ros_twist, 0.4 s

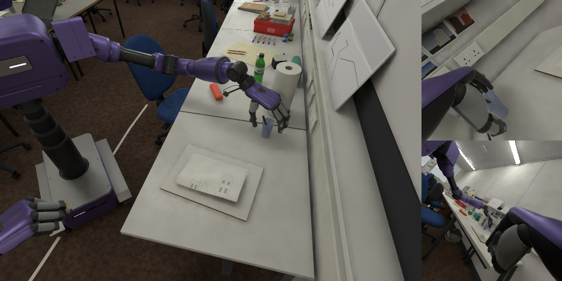R 791 54 133, -10 69 -72, -10 71 69, 0, tips 37 77 141, 30 82 217, 11 76 130, -17 70 116, -39 68 105. L 788 1062 71, 23 11 -97, -88 -41 -26, 125, tips 26 -7 218, 36 -158 220, 7 -158 219, -21 -158 213, -47 -156 191. Camera 1433 297 977, -58 36 -73, 53 85 0

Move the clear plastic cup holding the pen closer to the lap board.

right_twist: {linear: {x: 0.000, y: 0.000, z: 0.000}, angular: {x: 0.00, y: 0.00, z: 0.00}}
right_gripper: {position: 0.000}
right_thumb: {thumb_x: 0.000, thumb_y: 0.000, thumb_z: 0.000}
right_index: {index_x: 0.000, index_y: 0.000, index_z: 0.000}
right_middle: {middle_x: 0.000, middle_y: 0.000, middle_z: 0.000}
right_ring: {ring_x: 0.000, ring_y: 0.000, ring_z: 0.000}
right_little: {little_x: 0.000, little_y: 0.000, little_z: 0.000}
left_twist: {linear: {x: 0.000, y: 0.001, z: 0.000}, angular: {x: 0.00, y: 0.00, z: 0.00}}
left_gripper: {position: 0.123}
left_thumb: {thumb_x: 0.000, thumb_y: -0.006, thumb_z: 0.000}
left_index: {index_x: 0.000, index_y: 0.005, index_z: 0.000}
left_middle: {middle_x: 0.000, middle_y: 0.006, middle_z: 0.000}
left_ring: {ring_x: 0.000, ring_y: 0.006, ring_z: 0.000}
left_little: {little_x: 0.000, little_y: 0.011, little_z: 0.002}
